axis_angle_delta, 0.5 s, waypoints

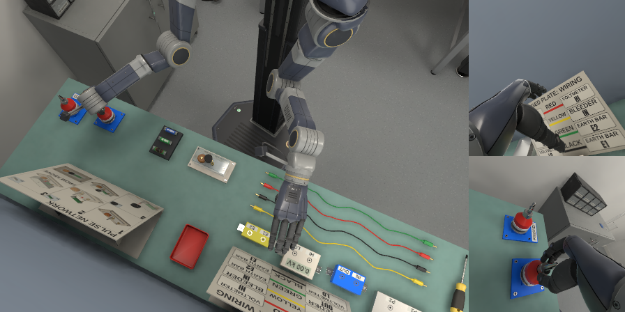R 501 -398 95, -1 0 -100, -33 -94 0, 21, tips 16 29 124, 24 64 125, 6 65 125, -10 42 56, -22 42 51. L 507 381 322, 46 19 -87, -80 -33 -50, 96, tips 15 12 123, 21 -106 124, 4 -106 125, -13 -107 122, -28 -104 102. Base. Camera 655 374 1181, -26 -22 -94, -60 80 -2

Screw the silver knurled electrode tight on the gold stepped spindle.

right position: -0.1 0.1 0.1; rotation: 0.00 0.00 1.00 61.1; gripper: 2.6; thumb: -0.1 -0.2 0.0; index: 0.0 0.4 0.0; middle: 0.0 0.3 0.0; ring: 0.0 -0.2 0.3; little: 0.1 -0.1 0.1
left position: -0.1 0.0 0.0; rotation: 0.14 -0.98 0.15 0.1; thumb: 0.0 0.0 0.0; middle: 0.0 0.0 0.0
base: 0.0 0.0 0.0
